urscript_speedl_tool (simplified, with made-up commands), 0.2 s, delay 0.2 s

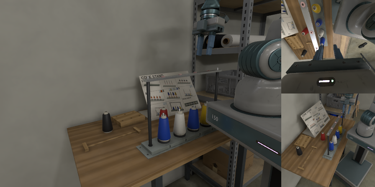R 254 -3 647, -14 99 -9, 49 -1 -87, 35. Base. Camera 392, -1 23 97, 100 5 0

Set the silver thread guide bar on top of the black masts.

halt
